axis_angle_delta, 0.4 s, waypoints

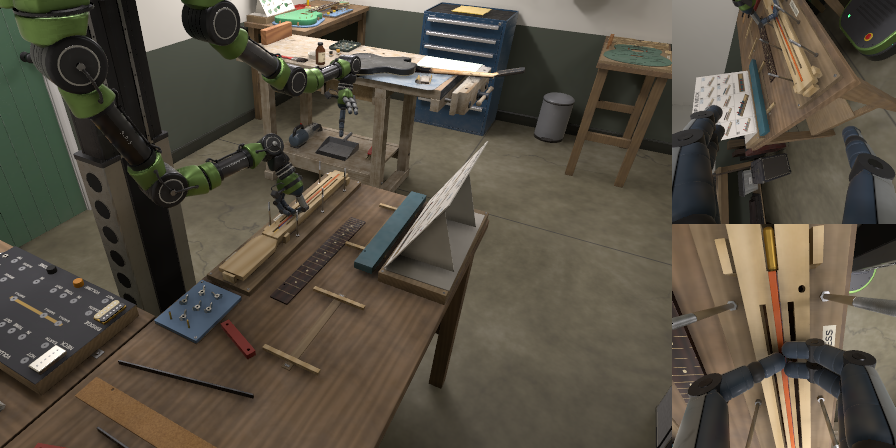R 311 239 912, 1 0 -100, -100 0 -1, 0, tips 0 -7 129, 12 7 130, -12 7 131. L 262 714 1049, 47 -71 -52, -47 30 -83, 126, tips 0 75 145, 12 -74 147, -12 -74 147. Base. Camera 1050 -846 1787, -38 73 -57, 88 48 2

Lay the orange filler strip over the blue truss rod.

right position: 0.0 0.0 0.0; gripper: 0.8; thumb: 0.0 -0.6 0.0; index: 0.0 0.6 0.0; middle: 0.0 0.6 0.0
left position: 0.0 0.0 0.0
base: 0.0 0.0 0.0
